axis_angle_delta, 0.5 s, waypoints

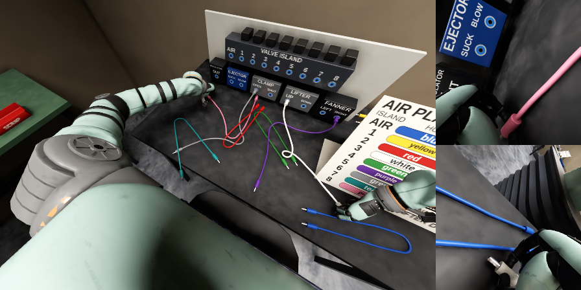R 331 -255 11, 20 18 -96, -86 50 -9, 2, tips 14 29 90, 16 48 92, 5 38 53. L 576 397 0, 13 32 -94, -97 24 -5, 8, tips 14 -24 90, 15 -52 92, 6 -37 53. Base. Head 30 56. Camera 101 36 536, 40 28 -87, 50 -87 -5

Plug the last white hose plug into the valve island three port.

right position: 0.0 0.0 0.0; rotation: 0.78 -0.58 0.23 0.1; gripper: 0.0; thumb: 0.2 1.7 -1.1; index: 0.3 -1.5 -0.9; middle: 0.0 0.0 0.0
left position: 0.0 0.0 0.0; gripper: 1.3; thumb: 0.0 0.2 0.0; index: -0.1 -0.6 -0.1; middle: 0.0 0.1 0.9
base: 0.0 0.0 0.0
